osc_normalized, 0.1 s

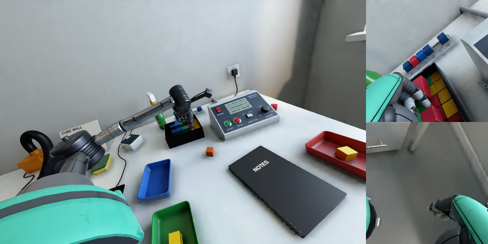R 168 -340 517, -33 0 -94, 94 0 -33, 96, tips 15 -12 123, 21 106 124, 4 106 125, -13 107 122, -28 104 102. L 552 474 804, 5 7 -100, -56 -83 -8, 18, tips 15 -24 124, 16 -71 126, 6 -43 74, -10 -40 66, -22 -39 60. Base. Head 48 15. Camera 232 69 1118, 50 72 -48, 69 -67 -28

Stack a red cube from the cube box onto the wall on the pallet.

[0.000, 0.000, 0.000, 0.000, 0.000, 0.000, -1.00, 0.000, 0.000, 0.000, 0.000, 0.000, 0.000, 0.000, 0.000, 0.000, 0.000, 0.000, 0.000, 0.000, 0.000, 0.000, 0.000, 0.000, 0.000, 0.000, 0.000, 0.000, 0.68, 0.001, -0.033, 0.001, 0.000, 0.038, -0.006, 0.000, 0.000, 0.000, 0.000, 0.000, 0.000, 0.000, 0.000, 0.000, 0.000, 0.000, 0.000, 0.000, 0.000]
